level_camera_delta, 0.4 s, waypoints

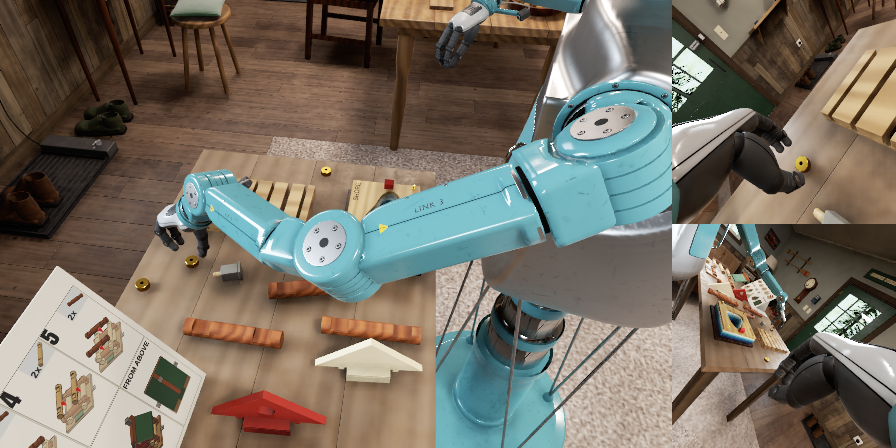R 280 544 1076, -27 94 -20, -76 -34 -55, 12, tips 16 33 125, 21 60 126, 4 60 125. L -282 693 605, 0 100 0, 92 0 -40, 42, tips 15 -18 125, 24 -75 126, 6 -76 125. Base. Camera 748, 0 72 69, 100 -1 0

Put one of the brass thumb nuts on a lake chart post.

R500500500500500500499t500500500i500500500m500500500 L494540501500500500493t500496500i500503499m500504500 B500500500
